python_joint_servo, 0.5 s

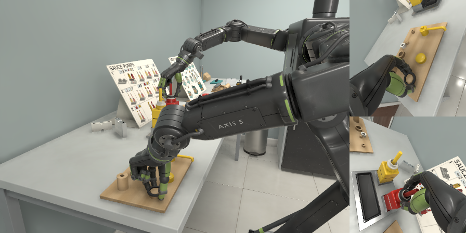R joints 104 34 -111 98 81 -41 31, 538 -64 146, 1 0 -100, 77 64 1, 34, tips 15 22 124, 24 71 125, 6 70 125, -10 42 56, -22 42 51. L joints 66 86 -88 95 116 -38 -49, 419 432 27, 0 0 -100, -76 65 0, 34, tips 15 -22 124, 24 -71 126, 6 -71 125, -10 -40 63, -21 -40 56. Torso joints 453. Base. Camera 232 896 372, 27 -91 -31, -96 -29 0
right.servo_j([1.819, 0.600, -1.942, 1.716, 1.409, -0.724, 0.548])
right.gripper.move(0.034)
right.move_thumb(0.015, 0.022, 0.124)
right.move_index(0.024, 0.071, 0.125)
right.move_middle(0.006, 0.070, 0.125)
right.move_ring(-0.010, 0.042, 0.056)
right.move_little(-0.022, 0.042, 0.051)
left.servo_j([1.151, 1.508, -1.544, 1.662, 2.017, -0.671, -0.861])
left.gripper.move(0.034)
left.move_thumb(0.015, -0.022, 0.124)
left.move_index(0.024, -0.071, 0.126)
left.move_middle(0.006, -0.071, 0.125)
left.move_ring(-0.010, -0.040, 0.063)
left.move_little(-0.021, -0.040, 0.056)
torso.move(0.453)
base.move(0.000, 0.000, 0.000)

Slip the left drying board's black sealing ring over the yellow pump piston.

right.gripper.move(0.039)
right.move_thumb(0.015, 0.020, 0.124)
right.move_index(0.024, 0.073, 0.125)
right.move_middle(0.006, 0.073, 0.125)
right.move_ring(-0.010, 0.041, 0.056)
right.move_little(-0.021, 0.042, 0.052)
left.servo_j([1.158, 1.516, -1.536, 1.674, 2.007, -0.682, -0.845])
left.gripper.move(0.019)
left.move_thumb(0.016, -0.033, 0.123)
left.move_index(0.023, -0.064, 0.125)
left.move_middle(0.006, -0.066, 0.124)
left.move_ring(-0.010, -0.040, 0.058)
left.move_little(-0.021, -0.040, 0.054)
